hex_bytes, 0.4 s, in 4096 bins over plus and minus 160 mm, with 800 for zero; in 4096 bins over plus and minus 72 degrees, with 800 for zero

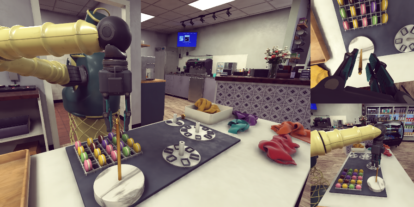R -103 159 402, 0 100 -1, 98 0 20, 33. Camera 1180, 1 24 97, 100 -2 0

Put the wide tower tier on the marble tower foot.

8B48A84DB800800801B51
